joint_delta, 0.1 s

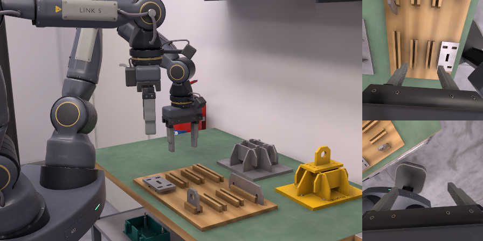R joints -36 13 -5 92 -16 86 14, 383 -100 307, 0 0 -100, 34 -94 0, 110. L joints 7 8 -4 119 -25 52 -41, 352 305 126, 0 0 -100, -71 -70 0, 66. Torso joints 528. Base. Camera 704 -1080 575, -24 94 -25, 97 24 -2

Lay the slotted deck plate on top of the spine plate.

L477470513551493496546500
